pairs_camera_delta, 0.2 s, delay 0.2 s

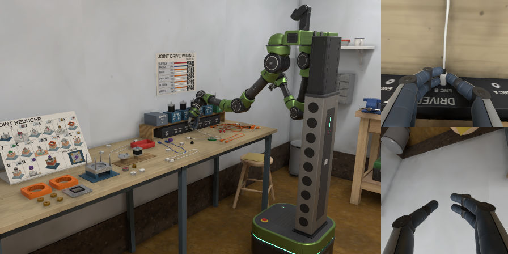R 690 -324 2838, -24 40 89, -87 33 -38, 23, tips 0 -20 145, 12 20 146, -12 20 146. L 15 3 2487, -9 94 32, -71 16 -68, 6, tips 0 10 144, 12 -11 145, -12 -14 146. Base. Camera 1443, 0 -97 -24

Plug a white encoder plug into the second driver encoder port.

R: position x=+0 y=+0 z=+0 grip=+1 thumb thumb_x=+0 thumb_y=+0 thumb_z=+0 index index_x=+0 index_y=+0 index_z=+0 middle middle_x=+0 middle_y=+0 middle_z=+0 | L: position x=+0 y=+1 z=+0 rotation rx=+0.2 ry=-0.1 rz=+0.1 grip=+11 thumb thumb_x=+0 thumb_y=+9 thumb_z=+1 index index_x=+0 index_y=-7 index_z=+1 middle middle_x=+0 middle_y=-5 middle_z=+0 | base forward=+0 left=+0 turn_left=+0.0
